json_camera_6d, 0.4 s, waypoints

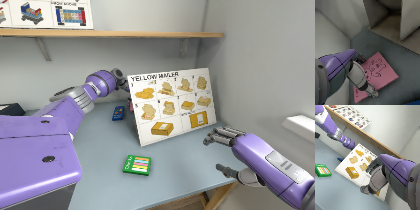R 146 125 266, -26 35 90, -32 -91 26, 48, tips 15 16 124, 21 78 125, 4 78 125, -13 79 122. L -139 -11 720, -1 82 57, -96 14 -23, 96, tips 16 9 123, 21 -106 124, 4 -106 124, -12 -105 121. Base. Head 46 31. Camera 387, 0 -85 -52
{"right": {"position": [0.146, 0.125, 0.266], "rotation": [-0.910, 0.219, -0.352, -0.320, -0.910, 0.263], "gripper": 0.048, "thumb": [0.015, 0.016, 0.124], "index": [0.021, 0.078, 0.125], "middle": [0.004, 0.078, 0.125], "ring": [-0.013, 0.079, 0.122]}, "left": {"position": [-0.139, -0.011, 0.720], "rotation": [0.267, 0.550, -0.791, -0.964, 0.144, -0.225], "gripper": 0.096, "thumb": [0.016, 0.009, 0.123], "index": [0.021, -0.106, 0.124], "middle": [0.004, -0.106, 0.124], "ring": [-0.012, -0.105, 0.121]}, "base": [0.000, 0.000, 0.000], "head": [0.799, 0.549]}

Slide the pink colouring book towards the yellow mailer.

{"right": {"position": [0.146, 0.125, 0.266], "rotation": [-0.910, 0.219, -0.352, -0.320, -0.910, 0.263], "gripper": 0.048, "thumb": [0.015, 0.016, 0.124], "index": [0.021, 0.078, 0.125], "middle": [0.004, 0.078, 0.125], "ring": [-0.013, 0.078, 0.122]}, "left": {"position": [-0.139, -0.019, 0.715], "rotation": [0.268, 0.550, -0.791, -0.963, 0.145, -0.225], "gripper": 0.085, "thumb": [0.015, -0.014, 0.125], "index": [0.020, -0.089, 0.127], "middle": [0.004, -0.101, 0.125], "ring": [-0.012, -0.101, 0.122]}, "base": [0.000, 0.000, 0.000], "head": [0.798, 0.549]}
